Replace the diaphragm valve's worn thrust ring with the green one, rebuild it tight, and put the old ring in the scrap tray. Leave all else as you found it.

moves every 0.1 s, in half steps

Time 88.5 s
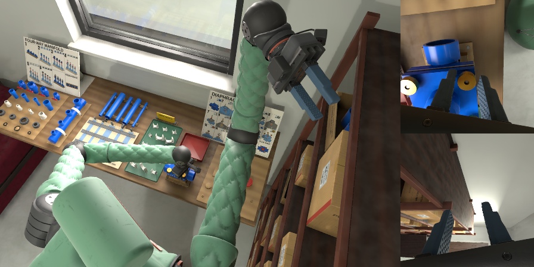C557 R559592326541513410519402495040e542708387 L484839409500600500436500423031e359790411

L500496498500506500500
L500496498500544500500
L500496498500590500500
L500498498500616500500e506446542
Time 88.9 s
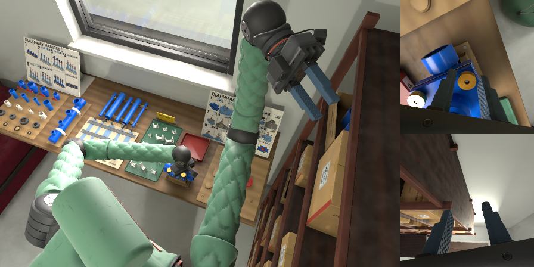C557 R559592326541513410519402495040e542708387 L484839409500600500415500448031e359786414

L502498498500622500500
L502496498500620500500
L501496496500616500500
L499496496500616500500
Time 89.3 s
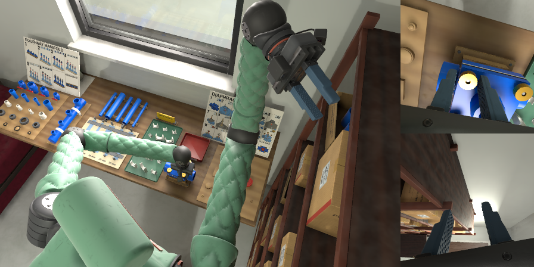C557 R559592326541513410519402495040e542708387 L484839409500600500409500542031e360775422

L499496496500616500500e510452531
L500496498500618500500
L502496498500616500500
L502498498500614500500
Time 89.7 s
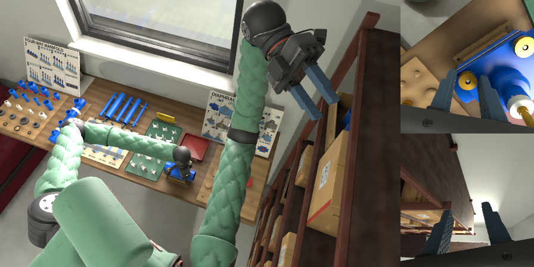C557 R559592326541513410519402495040e542708387 L484839409500600501473499596031e361766427

L500496498500616500500
L500496498500614500500e516456523
L501496496500616502500
L503496496500614502500
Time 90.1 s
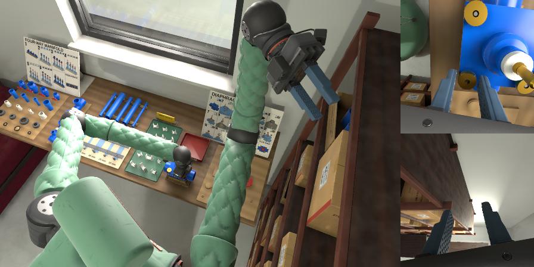C557 R559592326541513410519402495040e542708387 L484839409500600501555500584031e364756432

L501498496498614500500
L500496498498616500500
L500496498500616500500e521458518
L500496498500616500500
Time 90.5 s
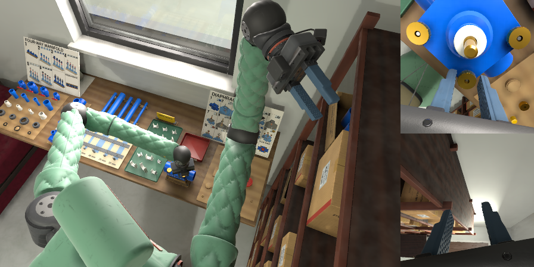C557 R559592326541513410519402495040e542708387 L484839409500600500599500514031e367748436

L500498498500614500500
L500498498500614500500
L500496498500616500500e528458516
L501496496500616502500
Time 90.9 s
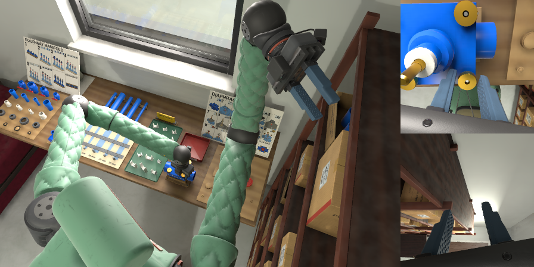C557 R559592326541513410519402495040e542708387 L484839409500600500575500434031e370739439

L501496496502616502500
L501498496500610500484
L500496498500574500500
L500496498500528500500
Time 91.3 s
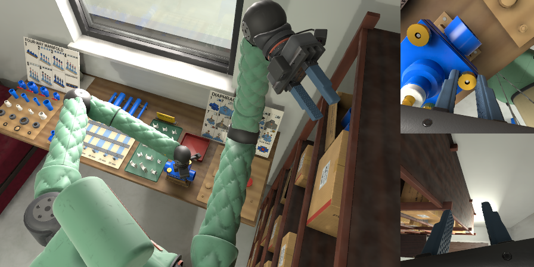C557 R559592326541513410519402495040e542708387 L484839409500600500522500402024e374732441

hold
L501498496500496500500
L501498496500458500500
L501498496500412500500e491530492
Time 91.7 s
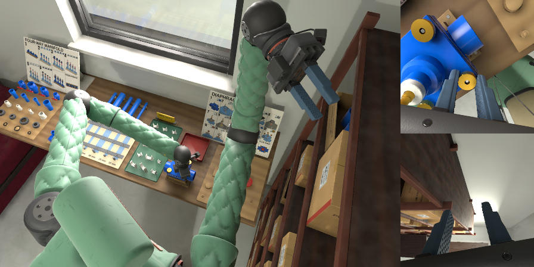C557 R559592326541513410519402495040e542708387 L484839409500600500541500409024e374733441

L501498496500388500500
L501498496500386500500
L501498496500382500500
L501498496500382500500
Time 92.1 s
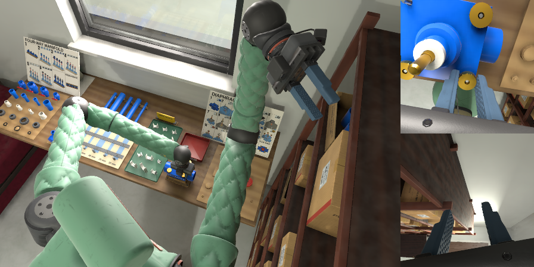C557 R559592326541513410519402495040e542708387 L484839409500600500596500471024e369741438

L501498496500384500500e488538488
L501498496500384500500
L501498496500384500500
L501498496500384500500
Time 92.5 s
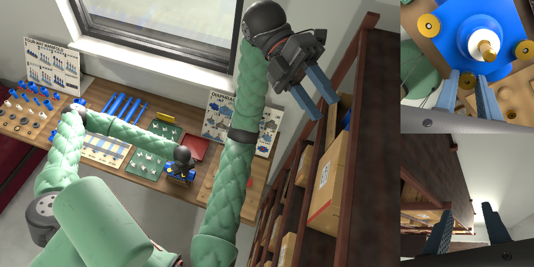C557 R559592326541513410519402495040e542708387 L484839409499600500585500553024e366749435

L501498496500382498500
L503498496500384498500e489542482
L503498496500384500500
L503498496500382500500
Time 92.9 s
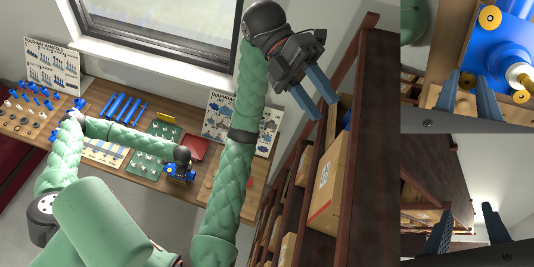C557 R559592326541513410519402495040e542708387 L484839409499600500516500599024e363758431

L503498496500384498500
L501498496500384498500e492542478
L501498496500384500500
L502498498500384500500
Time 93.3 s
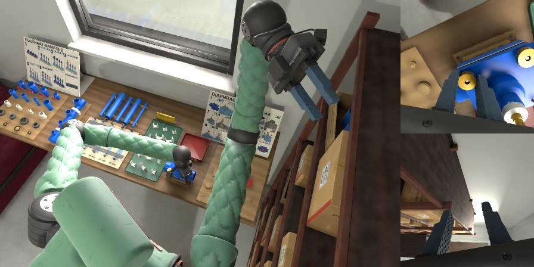C557 R559592326541513410519402495040e542708387 L484839409500600500436500577024e361767426

L502498498500384500500
L500498498500386500500
L500498498502384500500e499544473
L500498498502380500500
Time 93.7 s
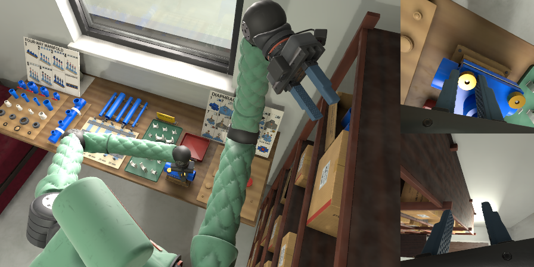C557 R559592326541513410519402495040e542708387 L484839409500600500401500513024e359777420

L500498498500380500500
L501498496500380500500
L501498496500386500500e504546468
L501498496500424500500
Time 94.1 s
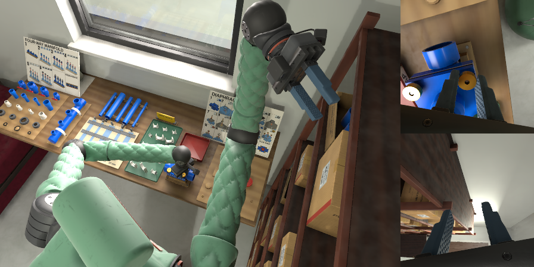C557 R559592326541513410519402495040e542708387 L484839409500600500431500427024e358788413

L501498496500468500500
hold
hold
L501498496500500500514
L501498496500500500507
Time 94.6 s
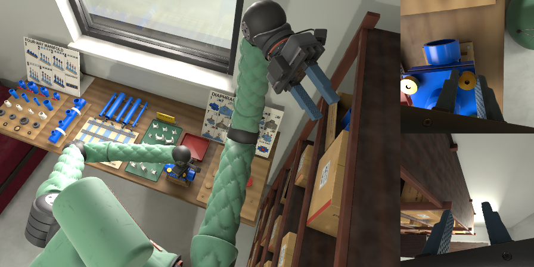C557 R559592326541513410519402495040e542708387 L484839409500600500436500423030e358789412

hold
L500496498
hold
hold
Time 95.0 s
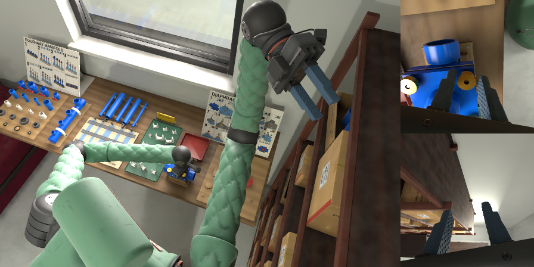C557 R559592326541513410519402495040e542708387 L484839409500600500436500423031e358789412

L500498498500506500500
L500498498500544500500
L500498498500590500500
L502496498500616500500
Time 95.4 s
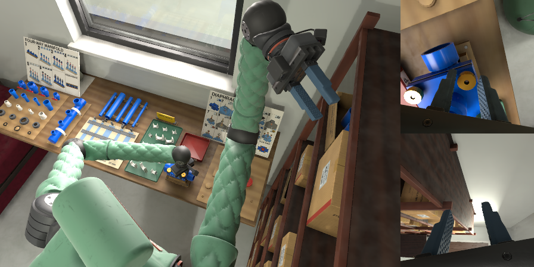C557 R559592326541513410519402495040e542708387 L484839409500600500415500448031e358785415

L502496498502622500500
L501496496500618500500e509448536
L501496496500618500500
L500496498500616500500
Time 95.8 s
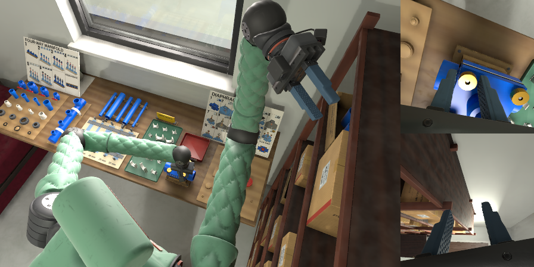C557 R559592326541513410519402495040e542708387 L484839409500600500406500533031e360774422

L501496496500614500500
L500496498500616500500
L500496498500616500500e515454527
L500496498500616500500
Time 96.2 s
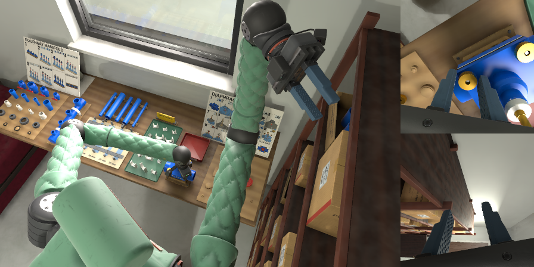C557 R559592326541513410519402495040e542708387 L484839409500600500463500593031e361765427

L502496498500614500500
L503498496500616500500
L501496496500616502500e518458522
L500496498500616502500
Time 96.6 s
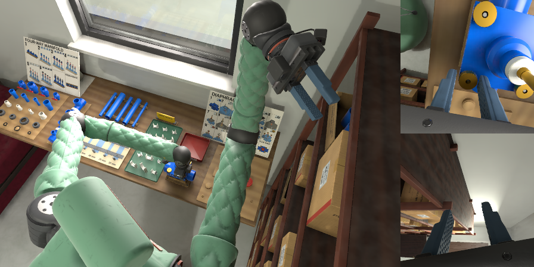C557 R559592326541513410519402495040e542708387 L484839409500600501546500589031e364756432

L500496498500614500500
L501498496498614500500
L500496498500618500500e519456520
L500496498500616500500
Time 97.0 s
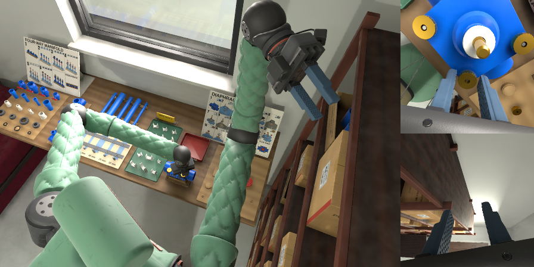C557 R559592326541513410519402495040e542708387 L484839409500600500597500525031e367748436

L500496498500616502500
L501498496500616502500
L500498498500616500500e524460515
L500496498500616500500
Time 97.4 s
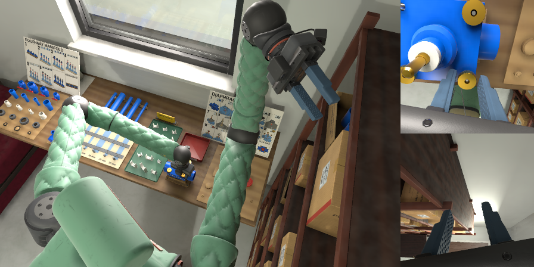C557 R559592326541513410519402495040e542708387 L484839409500600500582500443031e370739439

L500496498500616500500
L501496496500610500484
L501496496500574500500
L500496498500530502500
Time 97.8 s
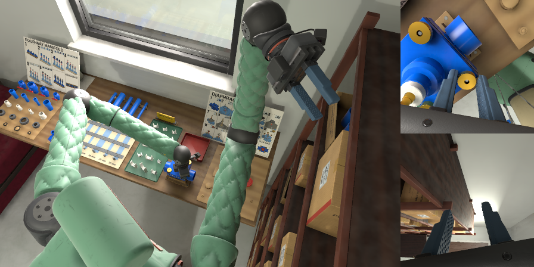C557 R559592326541513410519402495040e542708387 L484838409501600500524500403024e374732441

L501498496500506502500
L501498496502494500500
L501498496500456500500
L501498496500414500500e493530493
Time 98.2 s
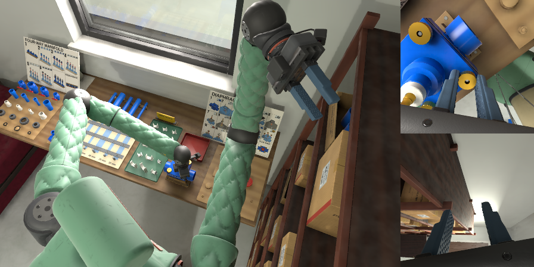C557 R559592326541513410519402495040e542708387 L484838409500600500526500403023e373733441

L501498496500390500500
L501498496500382500500
L501498496500382500500
L501498496500382500500
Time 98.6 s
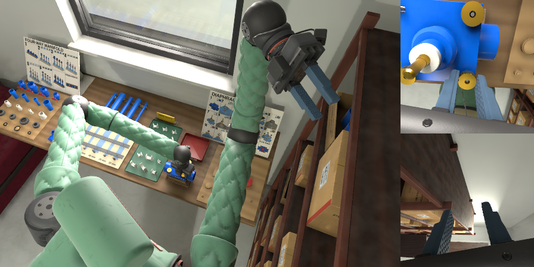C557 R559592326541513410519402495040e542708387 L484838409500600500592500461023e369741438

L501498496500384500500e489542486
L501498496500384500500
L501498496500384500500
L501498496500382500500
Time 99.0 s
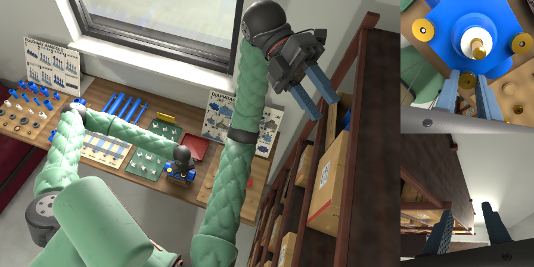C557 R559592326541513410519402495040e542708387 L484838409500600500590500543023e366750435

L501498496500382500500e493540484
L503498496500384500500
L503498496500386500500
L503498496500384500500
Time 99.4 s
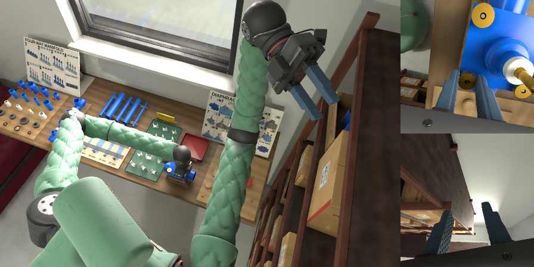C557 R559592326541513410519402495040e542708387 L484838409500600500526500597023e363758431

L501498496500386500500
L501498496500382500500e494542478
L501498496500384500500
L502498498500386500500
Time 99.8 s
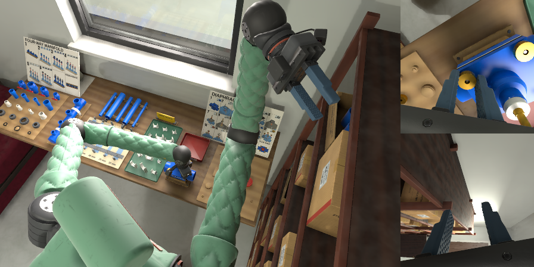C557 R559592326541513410519402495040e542708387 L484838409500600500454500589023e361767427

L502498498500386500500
L500498498502386500500
L501498496502382500500e499544473
L500498498500382500500
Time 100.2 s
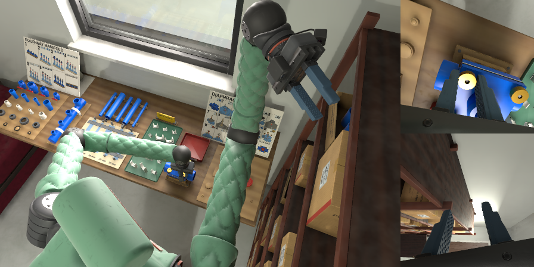C557 R559592326541513410519402495040e542708387 L484838409500600500401500513023e359777421

L500498498500380500500
L500498498502380500500
L501498496502384500500e504548466
L501498496500422500500
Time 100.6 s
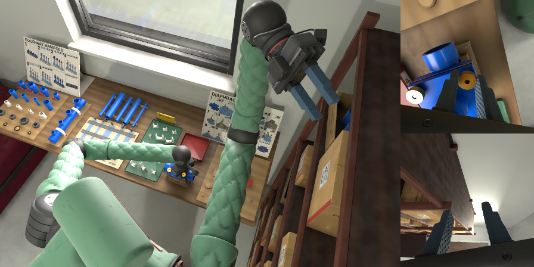C557 R559592326541513410519402495040e542708387 L484838409500600500427500432023e359787413

L501498496500470500500
hold
hold
L500498498500502500515
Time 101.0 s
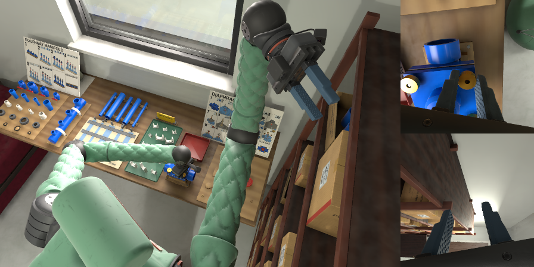C557 R559592326541513410519402495040e542708387 L484838409500600500436500423023e359789412

L500498498500502500508
hold
hold
hold
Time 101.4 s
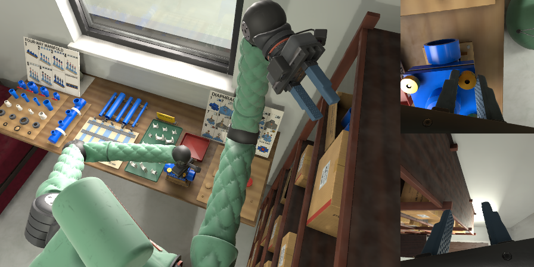C557 R559592326541513410519402495040e542708387 L484838409500600500436500423025e358789412

hold
L501498496500504500500
L501498496500544500500
L501496496500592500500
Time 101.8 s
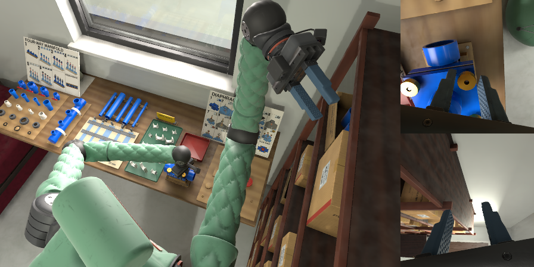C557 R559592326541513410519402495040e542708387 L484839409500600500426500432031e358787413

L502496498500614500500
L502496498500618500500e509448538
L500496498500620500500
L500496498500616500500
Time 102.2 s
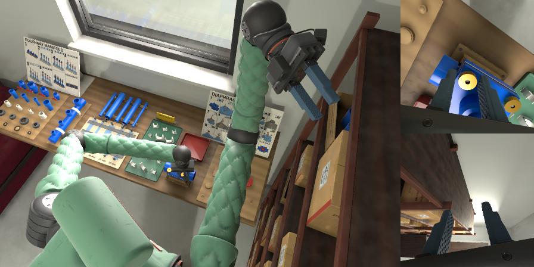C557 R559592326541513410519402495040e542708387 L484838409500600500401500511031e359776421

L501498496500618500500
L501496496500614500500e513456529
L500496498500614500500
L500496498500616500500
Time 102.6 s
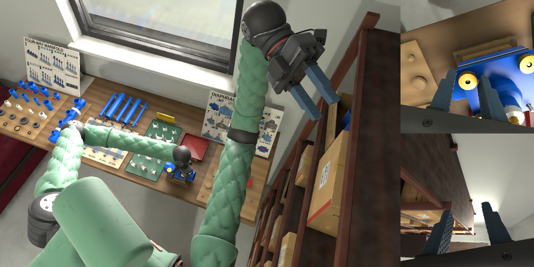C557 R559592326541513410519402495040e542708387 L484838409500600500444499583031e361767427

L500498498500614500500
L500496498500616500500e516456523
L502496498498616500500
L503496496500616500500
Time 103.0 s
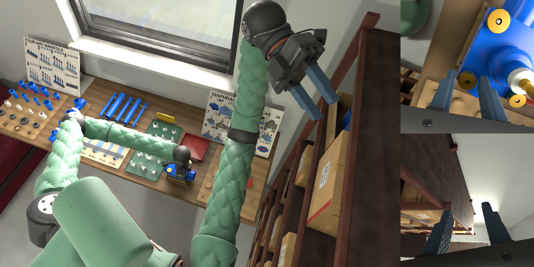C557 R559592326541513410519402495040e542708387 L484838409500600500525500597031e363758431

L501498496500616500500
L501496496500614500500e519458520
L500496498500616502500
L500496498500616502500
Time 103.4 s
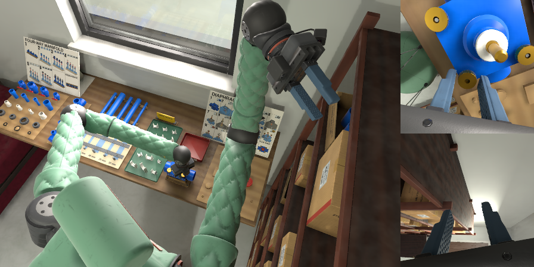C557 R559592326541513410519402495040e542708387 L484838409500600500590500544031e366749435

L500496498500614500500
L500496498500616500500
L500498498500614500500e523458517
L500496498500618500500
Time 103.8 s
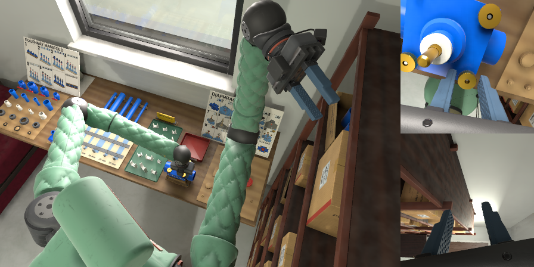C557 R559592326541513410519402495040e542708387 L484839409500600500592500462031e369741438

L503496496500616502500
L501496496500616502500
L500498498500608500484
L500498498500574500500
